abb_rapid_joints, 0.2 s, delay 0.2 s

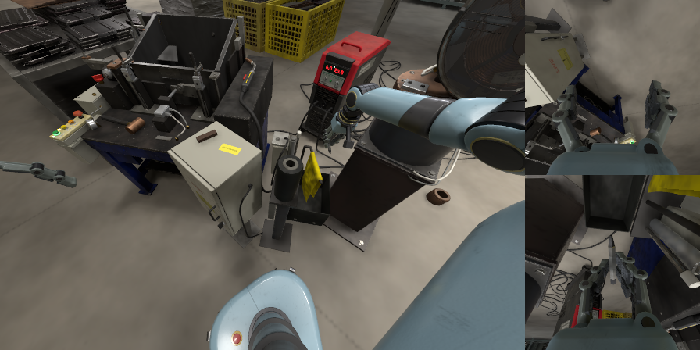R joints 7 32 59 34 -58 18, 411 -542 776, 21 -7 -97, 56 82 6, 10. L joints 26 0 87 0 -112 0, 501 241 973, 0 0 -100, 0 100 0, 104. Torso joints 607. Camera 131 -40 1276, 48 -32 -82, -55 -84 0
T_ROB_R: MoveAbsJ [7.4,32.3,59.2,33.7,-58.2,18.0], vmax, fine, tool0;
T_ROB_R: g_MoveTo 10.1;
T_ROB_L: MoveAbsJ [25.5,0.0,86.5,-0.1,-111.7,0.0], vmax, fine, tool0;
T_ROB_L: g_MoveTo 104.0;
Set_torso [607.1];

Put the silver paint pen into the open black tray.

T_ROB_R: MoveAbsJ [13.2,25.5,38.5,31.2,-44.5,11.1], vmax, fine, tool0;
T_ROB_R: g_MoveTo 0.0;
T_ROB_L: MoveAbsJ [25.5,0.0,86.5,0.0,-111.7,0.0], vmax, fine, tool0;
